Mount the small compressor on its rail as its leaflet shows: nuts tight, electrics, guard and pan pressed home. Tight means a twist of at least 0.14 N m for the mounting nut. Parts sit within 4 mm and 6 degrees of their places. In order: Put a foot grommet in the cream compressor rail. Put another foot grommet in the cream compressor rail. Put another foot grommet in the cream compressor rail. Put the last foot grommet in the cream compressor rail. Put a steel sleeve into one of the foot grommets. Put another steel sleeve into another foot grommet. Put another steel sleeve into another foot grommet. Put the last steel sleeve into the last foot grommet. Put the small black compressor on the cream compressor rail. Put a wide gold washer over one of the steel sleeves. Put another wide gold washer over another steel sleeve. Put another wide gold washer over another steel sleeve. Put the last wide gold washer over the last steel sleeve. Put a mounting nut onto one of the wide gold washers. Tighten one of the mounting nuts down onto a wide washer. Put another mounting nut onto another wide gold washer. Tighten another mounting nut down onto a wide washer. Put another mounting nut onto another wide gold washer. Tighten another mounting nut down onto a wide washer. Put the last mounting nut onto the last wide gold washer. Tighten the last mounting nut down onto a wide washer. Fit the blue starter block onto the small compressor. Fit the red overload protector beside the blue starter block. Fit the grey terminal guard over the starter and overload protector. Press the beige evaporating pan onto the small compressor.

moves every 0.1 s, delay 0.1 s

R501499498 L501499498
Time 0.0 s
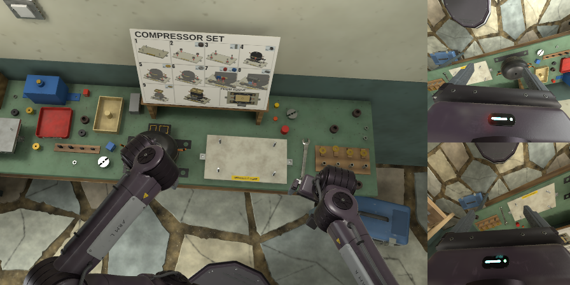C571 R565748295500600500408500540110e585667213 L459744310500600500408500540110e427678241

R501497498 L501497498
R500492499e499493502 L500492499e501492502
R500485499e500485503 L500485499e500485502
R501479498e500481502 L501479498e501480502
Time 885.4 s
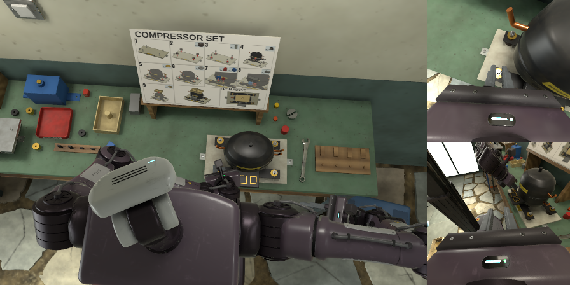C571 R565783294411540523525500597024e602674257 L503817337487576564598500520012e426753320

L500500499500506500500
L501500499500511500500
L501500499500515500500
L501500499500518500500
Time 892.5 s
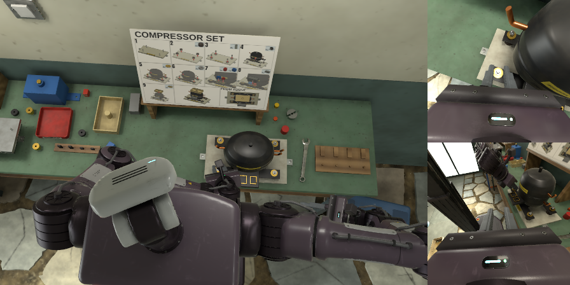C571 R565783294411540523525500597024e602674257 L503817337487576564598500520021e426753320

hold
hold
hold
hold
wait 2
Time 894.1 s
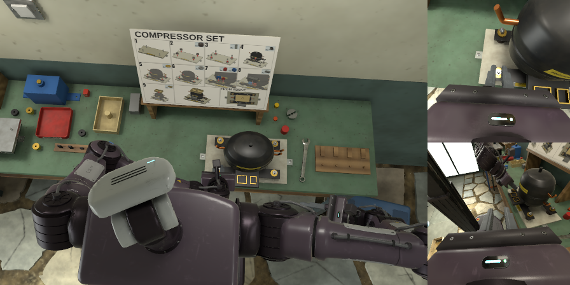C571 R565783294411540523525500597024e602674257 L503817337508576565599500488012e415749325

L501499500501518500500
L501499499501519500500
L501499499500519500500e482492505
L501499499500519499500e482493503
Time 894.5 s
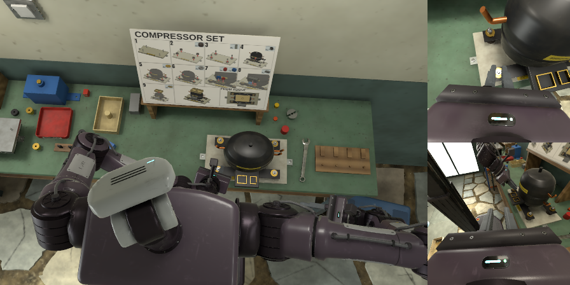C571 R565783294411540523525500597024e602674257 L504817337524576561593500463012e410745328

L501499499500518499500e483491504
L501499499500518500500
L501499499500519500500
L501499499500519500500
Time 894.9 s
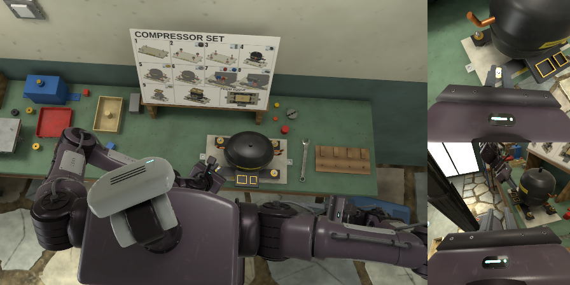C571 R565783294411540523525500597024e602674257 L504817336542576550576500435012e400739331

L501499499500518500500
L501499499500518499500
L501499499500518499500
L501499499500518500500
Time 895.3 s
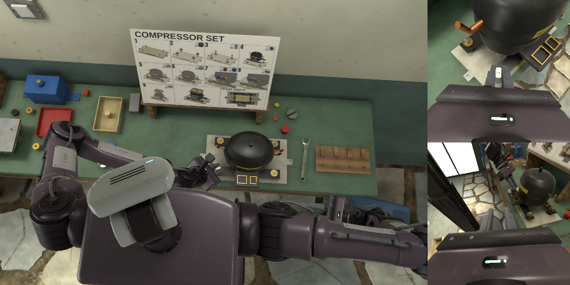C571 R565783294411540523525500597024e602674257 L505817336553576537558500418012e397735333

L500499499500518500500
L500499499500518499500
L500499499500518499500
L500499499500518500500
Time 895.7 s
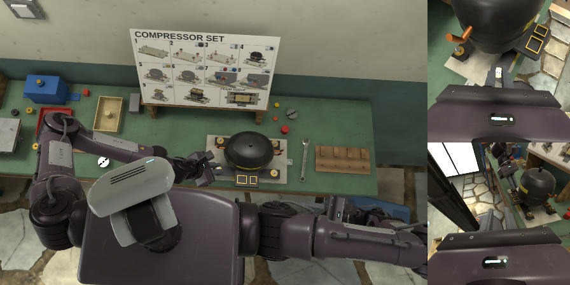C571 R565783294411540523525500597024e602674257 L505817336563576518529499404012e395727337

L500499499500518500500
L500499499501518500500
L500499499501518500500
L500499499500516500500
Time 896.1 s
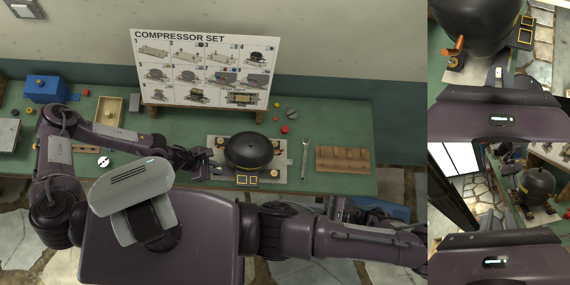C571 R565783294411540523525500597024e602674257 L505817335565576500500499400012e397722341

L500499499500512500500
L500499500500506499500
L500499500
hold
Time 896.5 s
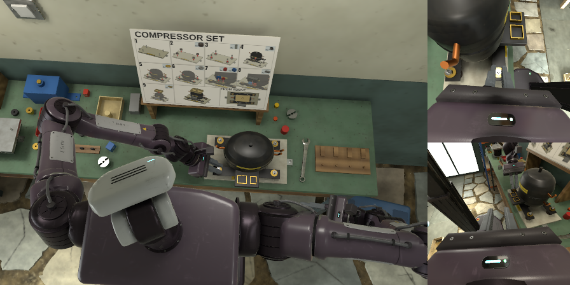C571 R565783294411540523525500597024e602674257 L505817335565576490485499401012e398720342

hold
L500499500501500500514
L500499500501500500509
hold
hold
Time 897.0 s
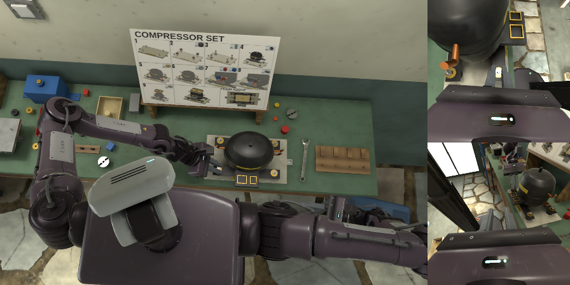C571 R565783294411540523525500597024e602674257 L505817335565576490485500401019e399720342

hold
hold
L498499499500497500500
L499499499500492500500
